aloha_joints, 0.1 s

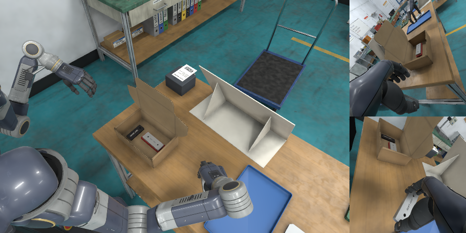R joints 45 31 -4 85 44 -115 -79, 426 -368 956, 1 1 -100, 53 85 2, 83, tips 14 0 125, 22 87 129, 3 108 125, -13 99 121, -28 98 106. L joints 83 24 -52 115 73 -108 -60, 359 254 1016, 14 -12 -98, -43 89 -17, 60, tips 15 -9 125, 21 -84 125, 4 -84 126, -12 -85 122, -27 -87 109. Torso joints 660. Base. Camera 150 -492 1708, 44 43 -79, 69 -72 0
[1.453, 0.422, -0.902, 2.011, 1.274, -1.881, -1.039, 0.62, 0.015, -0.009, 0.125, 0.021, -0.084, 0.125, 0.004, -0.084, 0.126, -0.012, -0.085, 0.122, -0.027, -0.087, 0.109, 0.777, 0.535, -0.065, 1.492, 0.775, -2.012, -1.385, 0.86, 0.014, 0.000, 0.125, 0.022, 0.087, 0.129, 0.003, 0.108, 0.125, -0.013, 0.099, 0.121, -0.028, 0.098, 0.106, 0.660, 0.000, 0.000, 0.000]

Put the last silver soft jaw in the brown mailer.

[1.454, 0.422, -0.902, 2.010, 1.273, -1.880, -1.040, 0.62, 0.015, -0.009, 0.125, 0.021, -0.084, 0.125, 0.004, -0.084, 0.126, -0.012, -0.085, 0.122, -0.027, -0.087, 0.109, 0.829, 0.531, -0.218, 1.517, 0.866, -2.010, -1.369, 0.70, 0.014, 0.036, 0.124, 0.019, 0.085, 0.129, 0.007, 0.080, 0.125, -0.011, 0.090, 0.122, -0.028, 0.099, 0.106, 0.660, 0.000, 0.000, 0.000]
